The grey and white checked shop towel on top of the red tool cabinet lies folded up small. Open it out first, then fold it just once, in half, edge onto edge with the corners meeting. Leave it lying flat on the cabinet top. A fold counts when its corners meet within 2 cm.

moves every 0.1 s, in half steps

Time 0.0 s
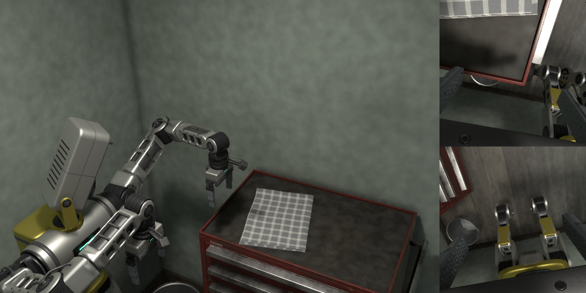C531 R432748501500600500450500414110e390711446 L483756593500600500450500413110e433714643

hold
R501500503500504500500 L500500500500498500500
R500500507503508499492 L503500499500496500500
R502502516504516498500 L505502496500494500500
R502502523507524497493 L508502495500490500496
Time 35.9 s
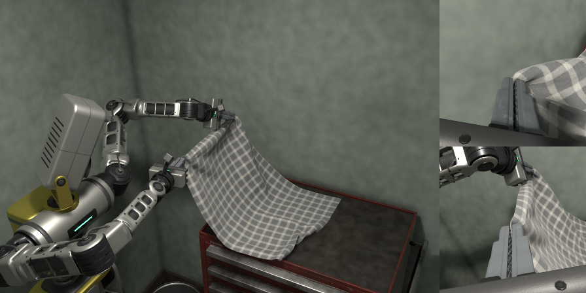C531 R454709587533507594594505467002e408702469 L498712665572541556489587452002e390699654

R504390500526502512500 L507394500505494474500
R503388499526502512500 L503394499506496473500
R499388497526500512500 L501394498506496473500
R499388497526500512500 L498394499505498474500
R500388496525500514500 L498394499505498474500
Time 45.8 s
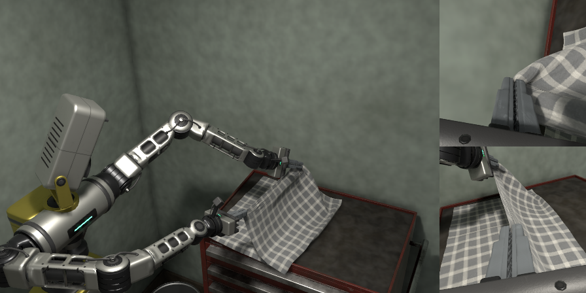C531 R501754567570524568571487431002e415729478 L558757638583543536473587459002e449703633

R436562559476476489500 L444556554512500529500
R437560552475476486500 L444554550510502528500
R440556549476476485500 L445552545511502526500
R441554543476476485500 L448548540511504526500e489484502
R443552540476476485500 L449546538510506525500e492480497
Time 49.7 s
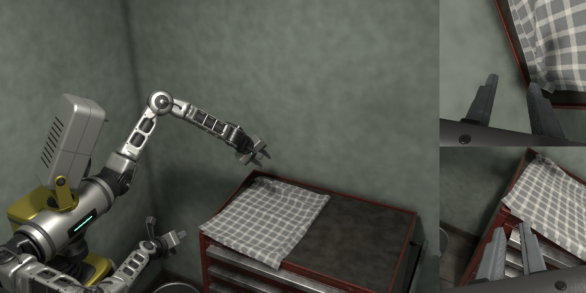C531 R449772562544540581579441486017e405730452 L527756648554574540426564480035e435679628

hold
R500502500
R500502500
hold
hold
hold
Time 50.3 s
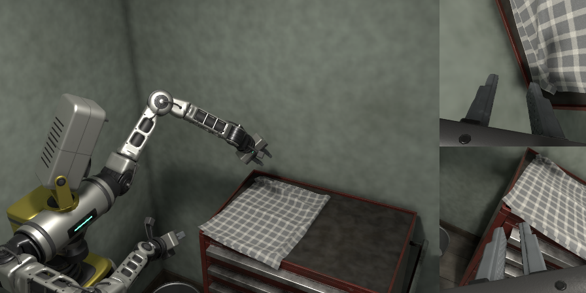C531 R449771562544540581580441486017e405729451 L528755648554574540426564480035e435680628

hold
hold
L484502485497500505495
L466502468492502509484e477494514
L447504454489502514500e465500528
L432512439485500519475e463504531
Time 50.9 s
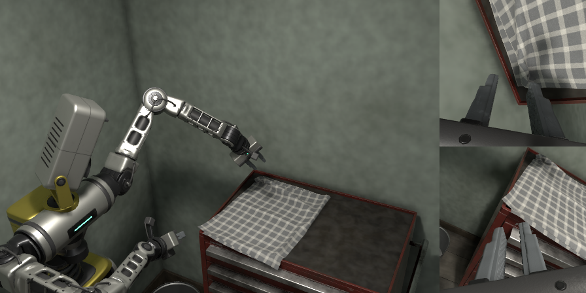C531 R449771562544540581579441486017e405729451 L519756640548581534421557476035e430679631

L426522431483500522500e468498520
L425528428481500521465e476494508
L425534428483500522500e483494504
L428538427484500521500e491498503
L430544428484500521500e501502503
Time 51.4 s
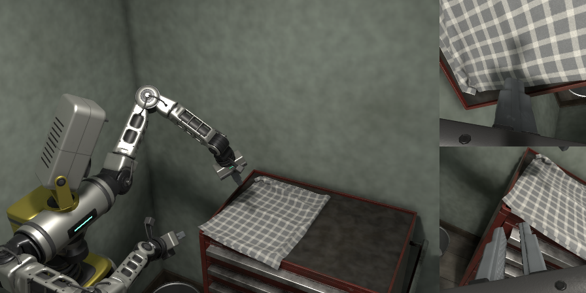C531 R449771562544540581580441486017e405729451 L499764620531593521412536469000e424678634

R500502500 L434550429484500521500e508506503
L439558432484500521500e519512500
L444564435485500519500
L452570442489500517500
L459572452491502513500
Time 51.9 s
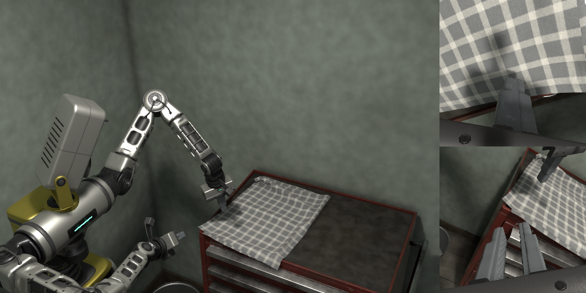C531 R449771562544540581579441486017e405729451 L484781603515598509407517466000e430682634

L476562468495500508500
L486548481498500503500
L494536491e524512492
L497530493e519510493
L499528494e518514495
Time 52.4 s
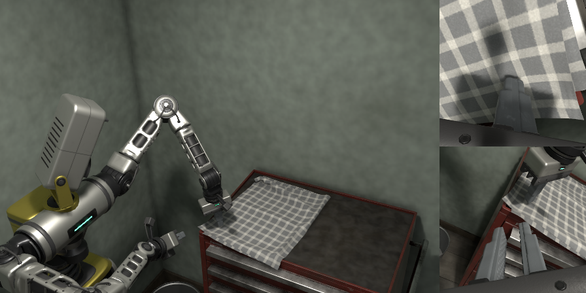C531 R449772562544540581579441486017e405729451 L481793599512599507407514466000e439687632

L499528497e516514498
L500516500e510508499
Le503502499
hold
L500504500499500502500
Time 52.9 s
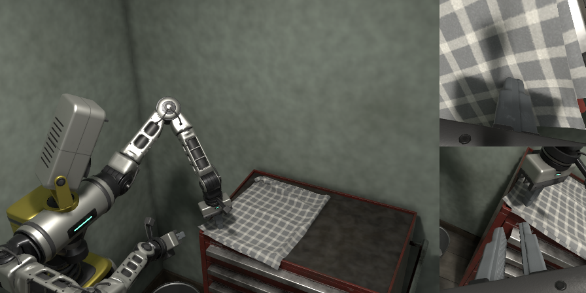C531 R449772562544540581579441486017e405729451 L481795599512599507407514466000e441689632

hold
hold
L489504502
L478504505
L471504508
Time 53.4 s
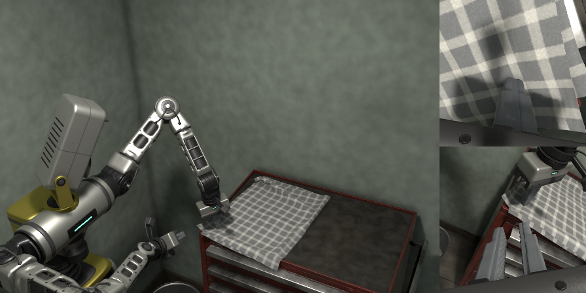C531 R449771562544540581580441486017e405729451 L478795599512599507407514466000e439688632

L474502507
L481492507
L491476506
L506450513
L520434525
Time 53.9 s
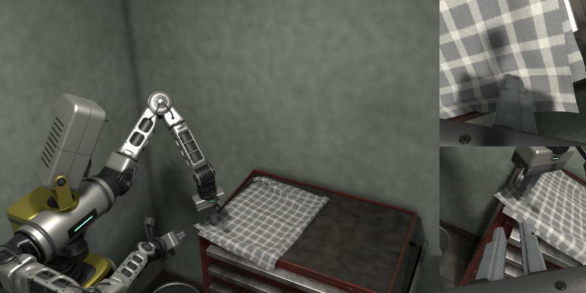C531 R449771562544540581580441486017e405729451 L476788602512599507407514466000e434684633

R499500502 L536440544
R501502506 L547456564501500498510e469498518
R501506513498498499500 L554476578502500497507e485508516
R502510518497496498500 L559486586505500496510e494516517
R504512527497494498500 L559494589506500494500e501522517
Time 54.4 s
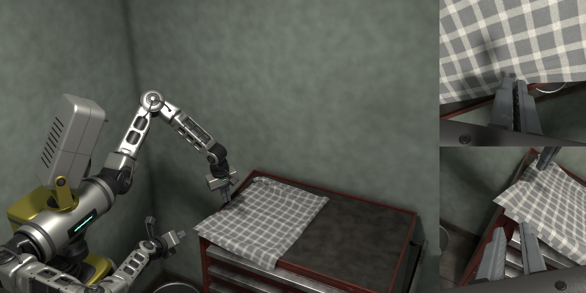C531 R449773565542540581579440489017e406729453 L490779621514599509407516466010e426684638

R505514532495492497503 L558496590508500491511
R504516534495492497500 L557496589509500489500
R506518535495492497500 L557496589509500489506
R507518538495492497500 L556496591509500489500e513528513
R506518539493490496503 L556498591509500489507e515528510
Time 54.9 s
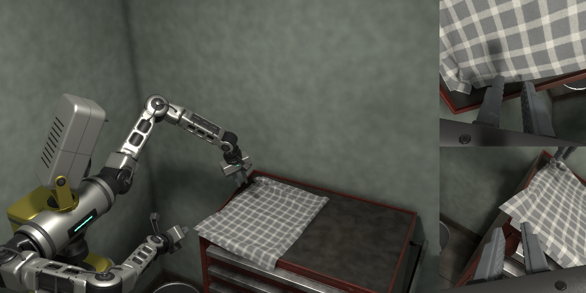C531 R451777575537543582578437498023e411729463 L505778646523596516409527468028e428691643

R506518539493490496500 L556500591509498489500e518534509
R507518540496492495500 L555500588509498489505
R507518538496492495500 L549500582509500489500
R504516531495492497500 L543500570507500490500
R503510521497494498500 L532498549505500492500
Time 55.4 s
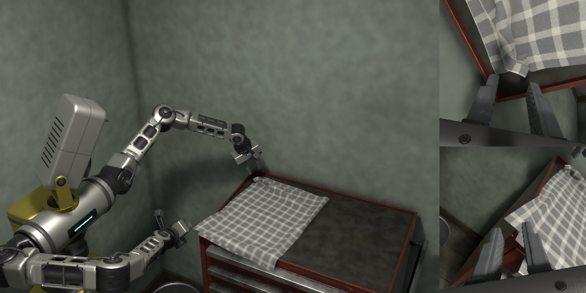C531 R452782584532545583575434507023e414727475 L518778667531592522412537470033e433703646

R503506514498496499500 L518498531
R501504506 L507498514504500498500
L502500504501500498503
R500500500
hold
L501500498
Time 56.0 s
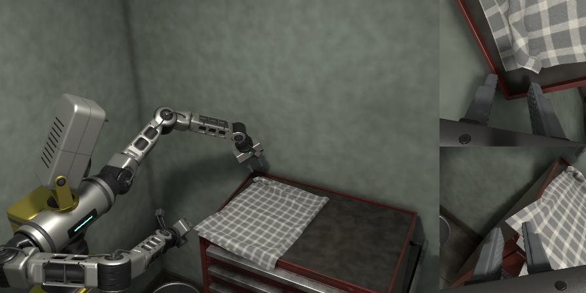C531 R453783586531546583575434508023e415727478 L520778670533591524413539471036e434706646

hold
hold
hold
R500500500503504507500 L500500500500498500500
R500500500507506512500 L500500500497496501500
R500500500511508519500 L498500499496494502500
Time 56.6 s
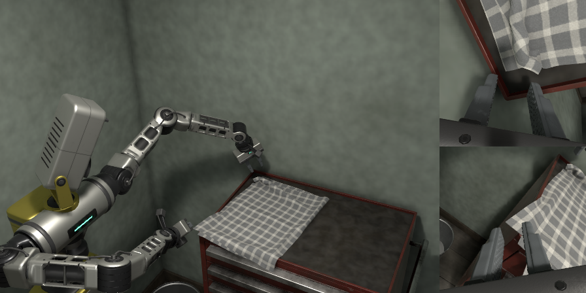C531 R452783586531545584579438504023e415728477 L520778670532592523413538468036e434706646

R500500500514512526500 L498500499496492502500
R499500502519516534500 L496500500494488501500
R497502501525518542500 L496500500493488503500
R499502502527518546500 L497500501493488503500
R500502500526520545500 L498502499493488503500
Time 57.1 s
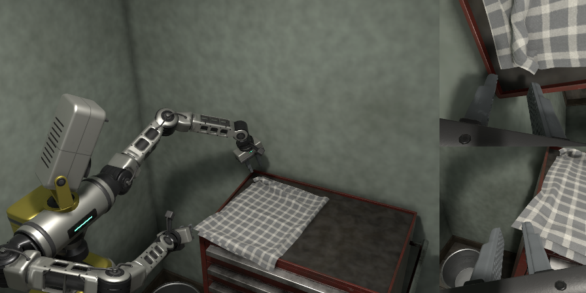C531 R452783586529538588594472480023e413736474 L519778670528594521416534457036e435707646

R498500503526520545500 L497502498493488503500e508500495
R498500503527520543500 L497500498493488503500
R499502502527520543500 L498498499494488501500
R499504502527520546500 L498502499494488501500
R499504502527520546500 L497502501493490503500
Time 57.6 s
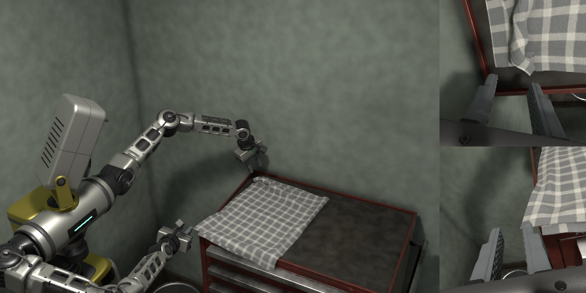C531 R452784586532529590590521461023e410750471 L518778669523595519421530446036e437708645

R500504500526520545500 L496502500493490503500
R501504503527520543500 L497502498494488501500
R501504503527520543500 L498502499496488502500
R501504503526518545500 L498502499495488504500
R501506503526518545500 L497502501493488503500
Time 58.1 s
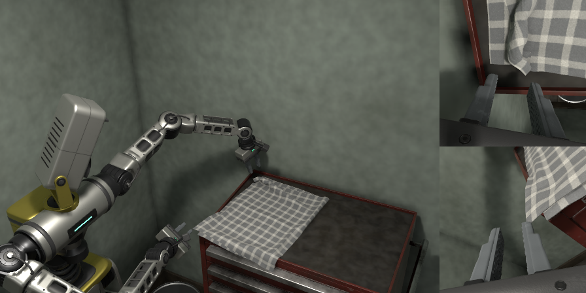C531 R452785587538522590564564458023e402766472 L518779669519597516427525436036e438710645

R502508504527520543500 L498504499493488503500
R501508506527520543500 L496504500493488503500
R502512508526520545500 L496506500493488503500
R504514512526520545500 L497508498493488503500
R508520517524518540500 L498514499493488503500
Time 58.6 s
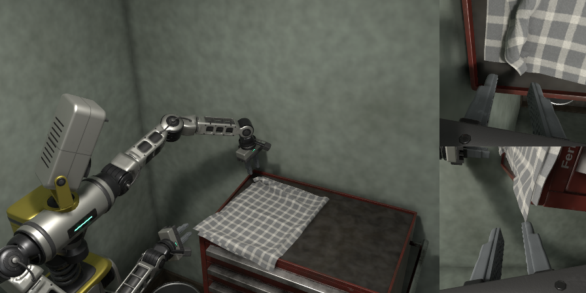C531 R453788589546518587523592469023e389784480 L517780669515598512434519427036e440713645

R512526522520516532500 L498520499494490501500
R516522527511510519500 L498524499497494501500
R516516527 L500524500
R516508527 L500526500
R514506526500500500500 L500528500
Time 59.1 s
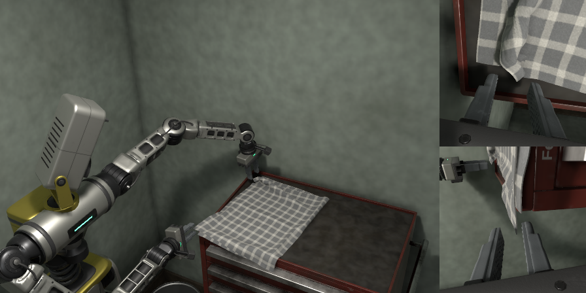C531 R457793596549517585510596475023e387786491 L516787669514598510437517424036e441716645

R514504526 L500528500
R515504524 L502524501
R509502515 L501514498
hold
hold
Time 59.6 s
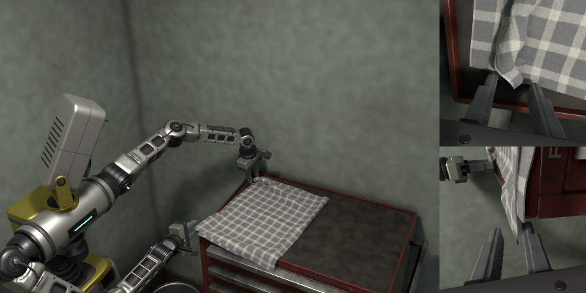C531 R459793601549517585510596475023e390784495 L517791668514598510437517424036e441719644

R501500498
hold
R500500500500500500477 L500500500500500500464
R500500500
hold
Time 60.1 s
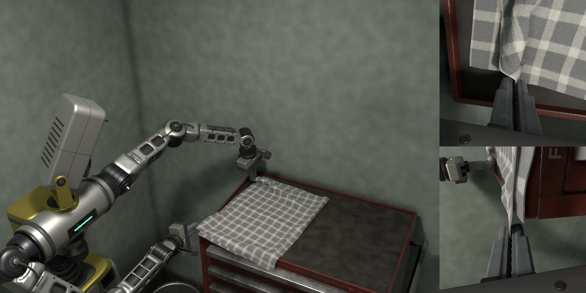C531 R459793600549517585510596475002e390783495 L517791668514598510437517424002e441719645

hold
hold
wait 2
R499478494502502508500 L505476508502506497500e494486501
R500454486505502515500 L511448512507512493500
R504438476506504523500 L517430506513520487500
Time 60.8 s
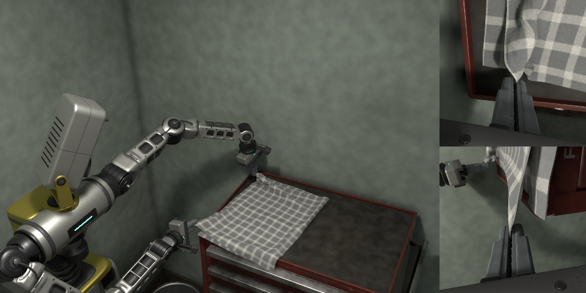C531 R459787598549519585502597477002e389784495 L518784670519597513433522429002e440716645

R512432470508506529500 L519430500520524484500
R523434468510506533500 L525440490521524483500
R534442462512506534500e529476488 L531452477521524483500
R544452457510508535500e543460473 L542462468521526483500e498464489
R553454455509508534500e551448466 L548464462521524483500
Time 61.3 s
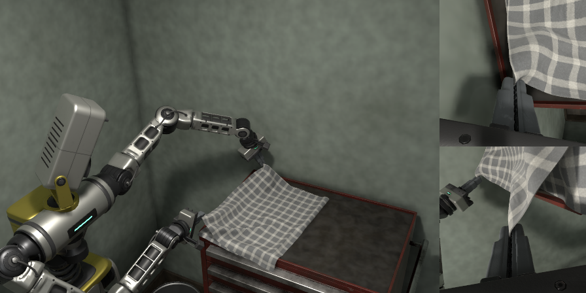C531 R468771588547527584470595487002e394779492 L527770665538589525424546453002e436704645

R555454455510510533500e549444465 L552464460522524481500
R555452455512512529500e542446468 L554462461523522479500
R553450455514514526500e534448470 L552458460521522478500
R552448457516516523500e527454477 L550454459523522479500
R549448461520518520500e521460478 L549454461523522479500
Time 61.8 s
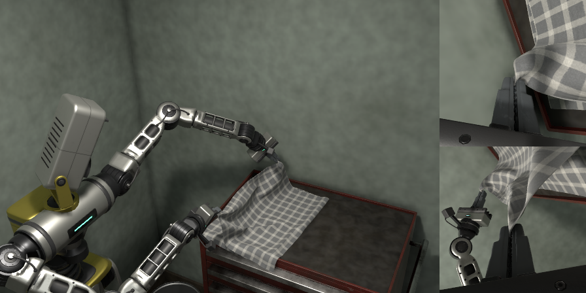C531 R482757576550528582447584504002e405765484 L541759654560574532428567481002e439697639

R551448462522520517500e515468484 L550456459523520479500
R552448460524522515500e511476490 L552454460521520478500
R553446458524524515500e512470489 L553450458521520478500
R556444458524522515500e512466489 L556446458521518478500
R556440458526522515500e515460491 L558442459521516475500
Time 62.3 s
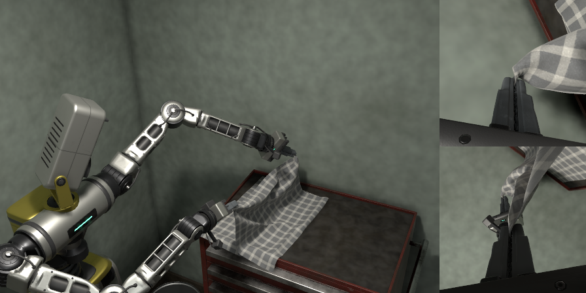C531 R497743565563519575438571533002e409756480 L556745643578553533442581508002e444692631

R558434459529520514500e515458495 L558436459519516474500
R557426460529520514500e517448496 L557426460518514476500
R555424459529520514500e517440496 L557424463517512478500
R558428459527520513500e513444506 L557426463517512478500
R562446456527522513500e511450512 L561442461517512478500
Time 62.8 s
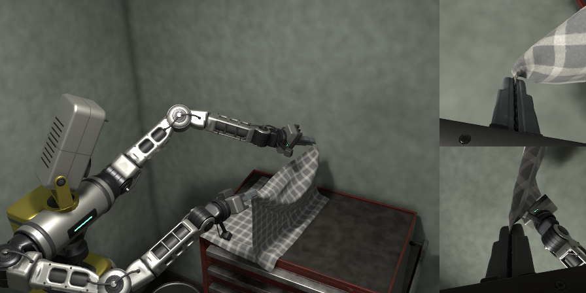C531 R512723554574509566439550561002e414742480 L571726632591529529463588528002e451692623

R564464456526522512500e511454519 L564460460514510478500
R562482456518520509500e505466525 L557484463509506482500
R553498463513518509500e507468526 L548496467506504487500
R543510471507516507500e505458518 L539508473505504492500
R524526482498510503500e502474504 L521528490502502497500
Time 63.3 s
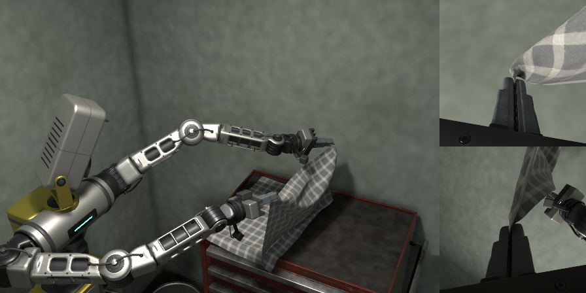C531 R526721544584507554447537577002e415731485 L585724623595516526475590537002e461701612

R501546498488500500500e498500489 L499548509501500503500
R476562518481490497500e496524476 L478558526499498509500
R458564532474484495500 L463562538497496512500
R444566542473480494500 L450564548495492518500
R436566547472476491500 L440564552494490524500
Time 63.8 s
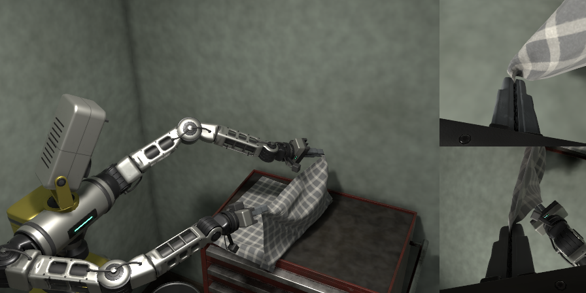C531 R517738552577516561441553561002e414735479 L576741632591528529463587533002e458703619

R432564549473476490500 L436560554491490528500
R431560551474476488500 L435558553491488528500
R433558552474476488500 L436558554493488529500
R436558551474476488500 L439556554493490529500
R437556550475476486500 L442554553491490528500
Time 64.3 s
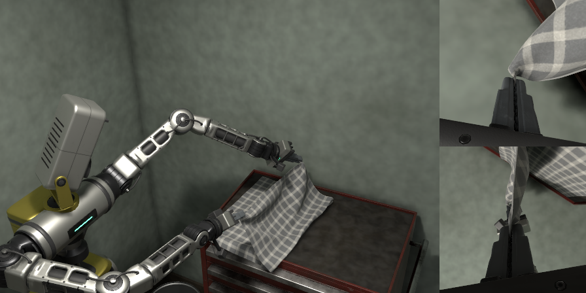C531 R499754565565524572438572532002e413741474 L559756647578552535439576522002e451697626

R438554548475476484500 L444552554489490528500
R441552547475476484500 L445550552489492528500
R442550546475476484500 L447548549489492528500
R443546544478476483500 L449546546490494527500
R445546541479476481500 L451542542490496527500
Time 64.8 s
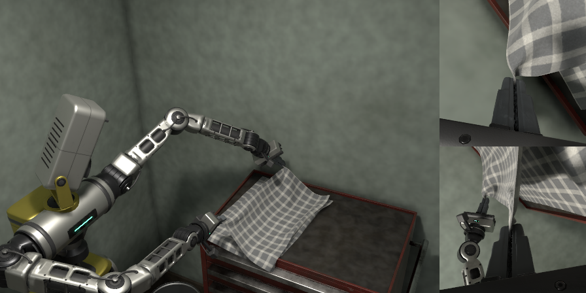C531 R484768577552531579447585501002e413743476 L544769660559573533421560510002e446701635

R449544538478478479500 L452540541489496528500
R450542537478478479500 L453538539488496526500
R451540532480478480500 L454538537486496525500
R452538531481478481500 L456536536488496523500
R453538532483478482500 L458536532488496523500e503526507
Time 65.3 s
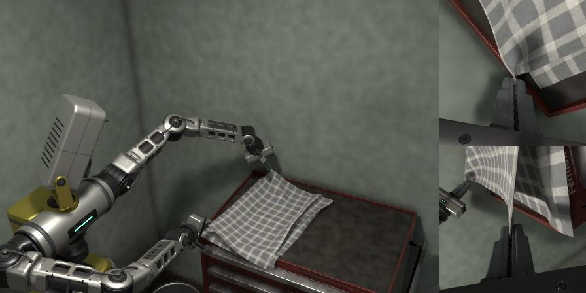C531 R470779587542537583467591475002e413743479 L532779670540588525409541501002e442711642

R457534529484480480500 L460534529489496521500
R464526522486482484500 L468528524491496518500
R474520514490488489500 L476520518494496513500
R487510508496494495500 L487510508497498508500
hold
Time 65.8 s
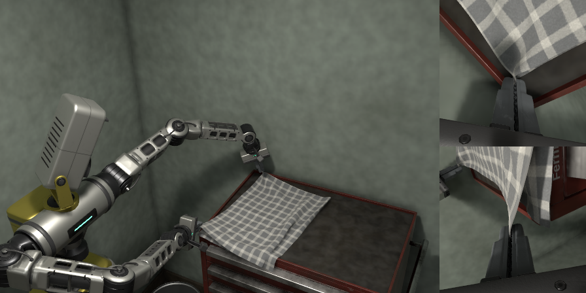C531 R463785591537540584480591465002e414743483 L525785675527594520404529496002e444716642

hold
hold
hold
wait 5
R499504497 L501514506
R499510497 L501530510
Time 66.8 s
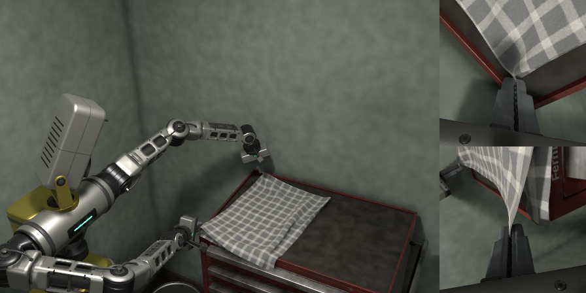C531 R463785591537540584480591465002e414742483 L526787675528594520404529496002e444716642

R498512499 L500538512
R498510499498500499510 L501534510500500500514
R498506499498500499508 L501520506
hold
L500500500
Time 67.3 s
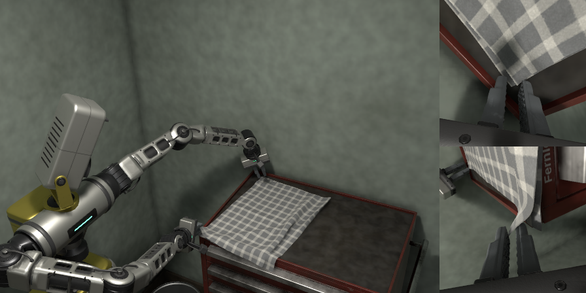C531 R463787591537541584481591464010e413744482 L526793677528594520404529496016e447720640

R499500497500500500505 L500498500500500500509
R493498488 L498488499
R486496477 L497472498
R478494460 L492454497
R470492450 L494440494e478474512
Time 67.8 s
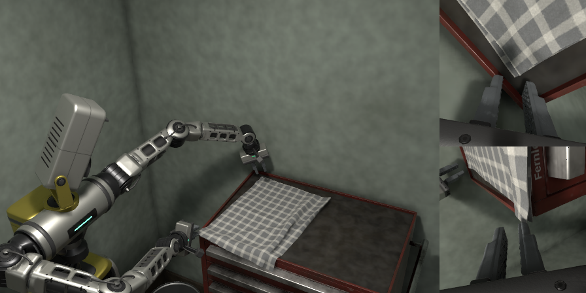C531 R460786584537541583481591464015e411748476 L525785676528594520404529496025e444718642

R465484439 L496430483499498497500e478456508
R461478435 L497424472500494493500e475442505
R459468431 L500424452500486488500
R461460435 L502430437501480484500
R468458443 L506442428499478480500
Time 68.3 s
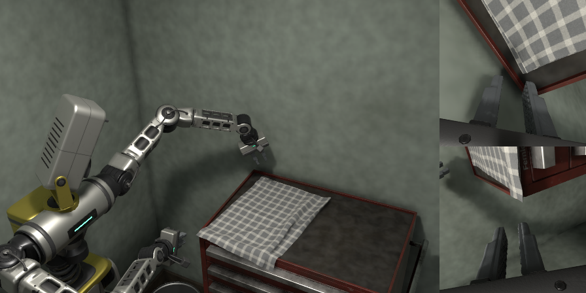C531 R449778567537541584481591464015e404748456 L525766665535591524409539486025e437702643

R473462454 L508454429499478480500
R482468469 L508470443498482484500
R490478482 L507482459498486489500e500466478
R494490494 L504494479
hold
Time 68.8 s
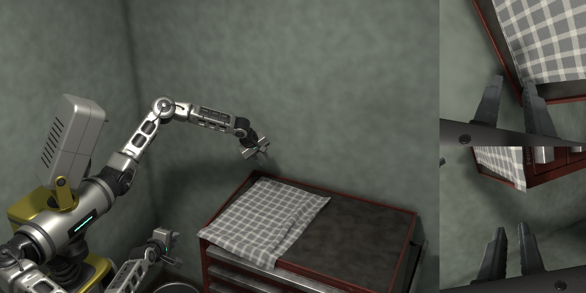C531 R446772560537541584481591464015e400743447 L527760653541587528416548474025e435691638

hold
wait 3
R500500500
L499498502
hold
hold
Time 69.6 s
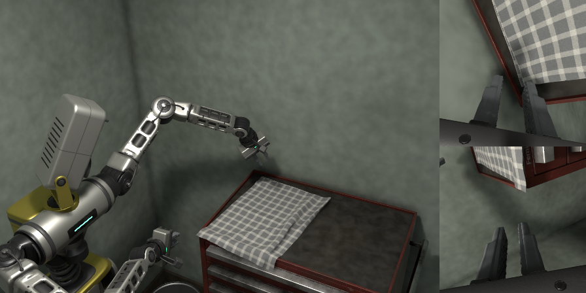C531 R446772561537541584481591464015e400743447 L526760653541587527416548474025e435691638

hold
L503500492504504500503
L503500481511510502514
L503502469518518505500
L504502457525526509512
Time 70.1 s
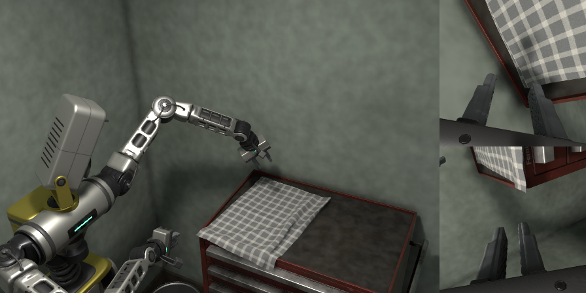C531 R446772561537541584481591464015e400743447 L527760649542585532413547488050e436689635

L507504449530530510500
L506506447531534511511
L508510448533534512500e526478452
L509512449533534512512
L509516449533536512500e525496466
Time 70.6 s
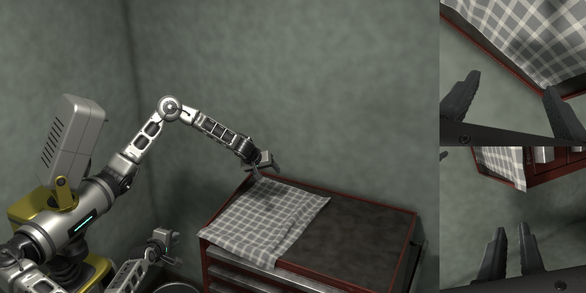C531 R446772560537541584481591464015e400743447 L529763634545578543411535529073e443683624

L510518452531536511512e523510484
L511522457531534511500e525516483
L513528458534534510513e529520481
L516538458534534510500e534526477
L514550459531534511507e537534479
